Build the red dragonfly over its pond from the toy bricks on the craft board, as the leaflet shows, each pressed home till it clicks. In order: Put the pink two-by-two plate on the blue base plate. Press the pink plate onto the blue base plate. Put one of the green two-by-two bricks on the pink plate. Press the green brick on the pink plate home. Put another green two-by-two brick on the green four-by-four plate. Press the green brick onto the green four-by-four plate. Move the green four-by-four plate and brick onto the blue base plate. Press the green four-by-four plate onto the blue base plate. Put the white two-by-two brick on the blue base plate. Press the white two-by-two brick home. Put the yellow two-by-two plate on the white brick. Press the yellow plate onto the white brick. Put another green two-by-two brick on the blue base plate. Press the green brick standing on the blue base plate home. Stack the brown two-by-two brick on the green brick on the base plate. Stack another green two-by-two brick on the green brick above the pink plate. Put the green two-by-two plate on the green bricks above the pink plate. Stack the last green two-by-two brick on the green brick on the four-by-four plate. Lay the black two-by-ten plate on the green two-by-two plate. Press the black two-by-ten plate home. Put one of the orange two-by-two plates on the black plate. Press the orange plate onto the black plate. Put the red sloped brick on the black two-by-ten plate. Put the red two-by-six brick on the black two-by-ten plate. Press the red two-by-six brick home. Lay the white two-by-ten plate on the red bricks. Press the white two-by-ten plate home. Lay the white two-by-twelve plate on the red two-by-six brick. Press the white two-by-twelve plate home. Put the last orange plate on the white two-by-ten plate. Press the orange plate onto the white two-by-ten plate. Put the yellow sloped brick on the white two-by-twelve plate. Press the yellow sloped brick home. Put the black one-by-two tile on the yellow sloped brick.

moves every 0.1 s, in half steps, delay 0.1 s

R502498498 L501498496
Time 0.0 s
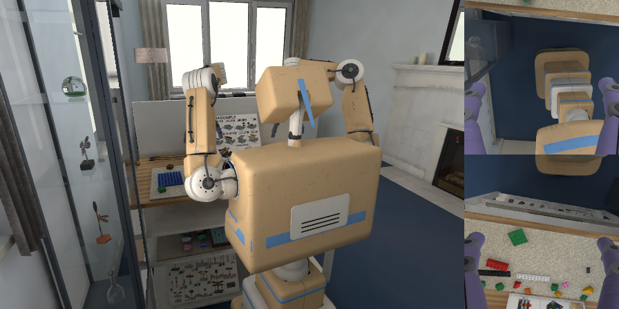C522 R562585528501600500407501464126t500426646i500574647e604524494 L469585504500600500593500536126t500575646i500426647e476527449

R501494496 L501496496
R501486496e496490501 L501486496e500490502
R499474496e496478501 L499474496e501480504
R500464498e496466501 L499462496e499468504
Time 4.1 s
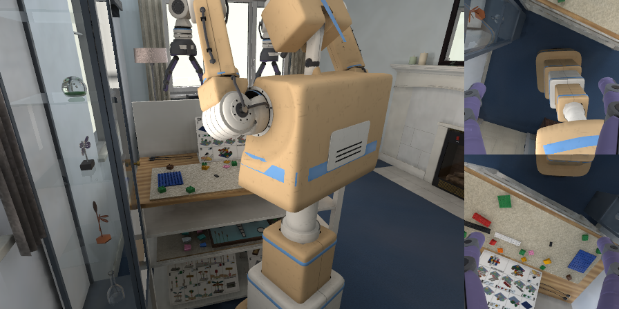C522 R537535534501600501423501436126t500426646i500574647e586475512 L458531479497600503576500564126t500575646i500426647e485475427

B504482582
B504482583
B504481588
B505481588
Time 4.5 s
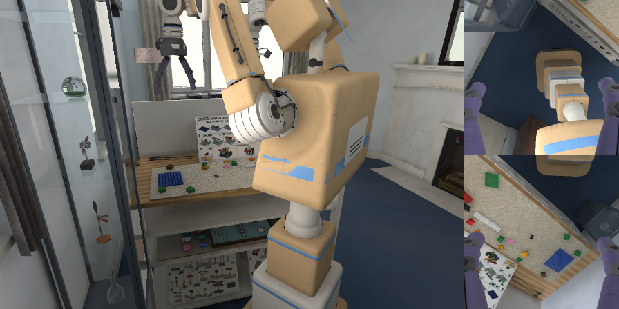C522 R518535533501600501440501420126t500426646i500574647e571475523 L455531461496600502559500581126t500575646i500426647e493475416

B505480589
B504481587
B504481587
B504482585
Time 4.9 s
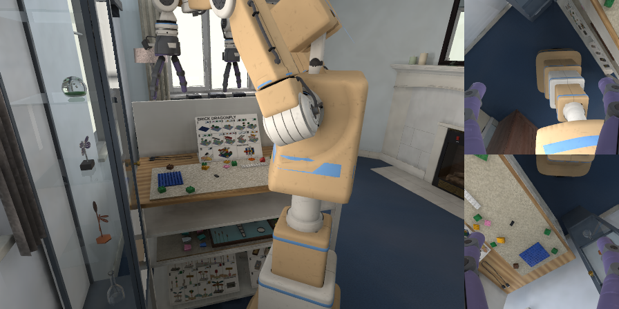C522 R498535527501600501462501407126t500426646i500574647e553475531 L455531442496600501537500593126t500575646i500426647e504475408

B504482583
B504482581
B504484575
B503485572
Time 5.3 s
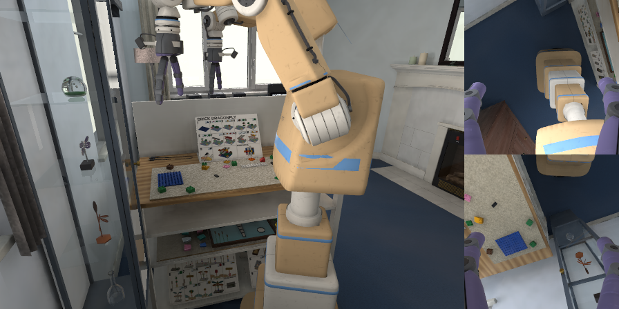C522 R482535516500600501486501401126t500426646i500574647e534475534 L461531423496600500514500599126t500575646i500426647e516475402

B503485567
B503486562
B503488556
B502490549
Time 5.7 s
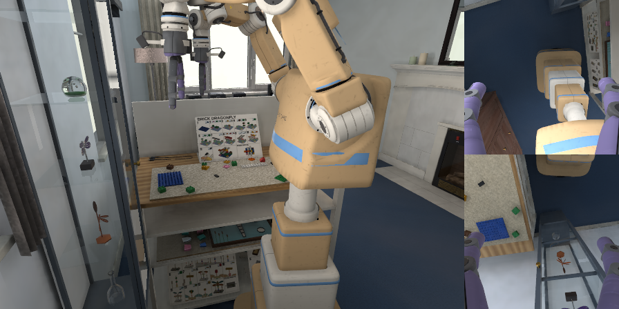C522 R471535505500600501506501400126t500426646i500574647e518474532 L468531410496600499494500600126t500575646i500426647e526475400

B501491542
B501492537
B501493530
B501495522
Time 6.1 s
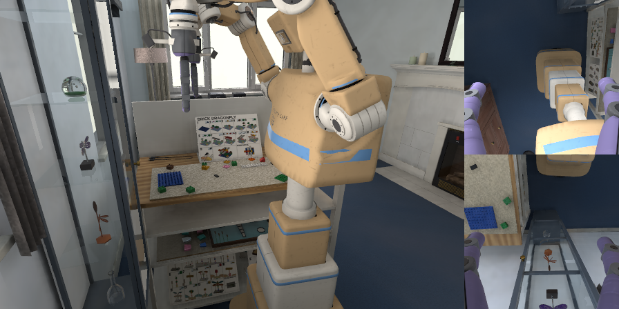C522 R465535497500600501518501402126t500426646i500574647e508474530 L475531402496600499481500598126t500575646i500426647e533475400

B501497514
hold
B505499501
B514500499
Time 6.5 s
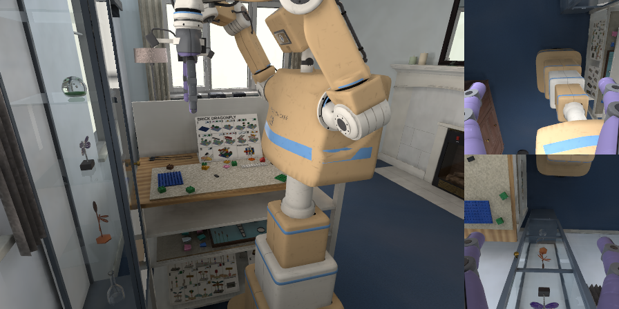C522 R463535494500600501523501403126t500426646i500574647e505475529 L477531400496600499477500597126t500575646i500426647e536475400

B524500500
B530500500
B533500500
B531500500
